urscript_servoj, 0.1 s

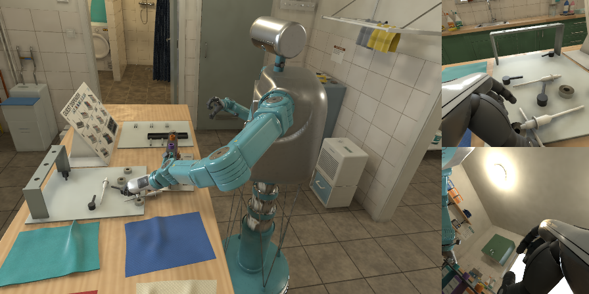R joints -13 13 23 119 121 -74 -76, 332 -189 204, 40 84 -37, 16 33 93, 22, tips 17 21 106, 17 72 108, 6 44 74. L joints 76 69 -107 109 12 -34 131, 506 309 61, 28 -48 -83, -86 -51 0, 47, tips 15 -5 124, 15 -90 126, 6 -44 75. Torso joints 391. Base. Camera 143 1079 740, 7 -87 -49, -99 -13 8
servoj([-0.2283, 0.2343, 0.3997, 2.0761, 2.1083, -1.2881, -1.3332]) # right
rq_move(196) # right
set_thumb([0.017, 0.021, 0.106]) # right
set_index([0.017, 0.072, 0.108]) # right
set_middle([0.006, 0.044, 0.074]) # right
servoj([1.3203, 1.2013, -1.8711, 1.8938, 0.2107, -0.5924, 2.2843]) # left
rq_move(130) # left
set_thumb([0.015, -0.005, 0.124]) # left
set_index([0.015, -0.090, 0.126]) # left
set_middle([0.006, -0.044, 0.075]) # left
set_torso([0.391])
set_base([0.000, 0.000, 0.0000])

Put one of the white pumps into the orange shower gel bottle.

set_index([0.017, 0.073, 0.108]) # right
servoj([1.2809, 1.1679, -1.8553, 1.8614, 0.1716, -0.5927, 2.3184]) # left
rq_move(165) # left
set_thumb([0.015, -0.016, 0.124]) # left
set_index([0.015, -0.081, 0.125]) # left
set_base([0.000, 0.000, 0.0002])
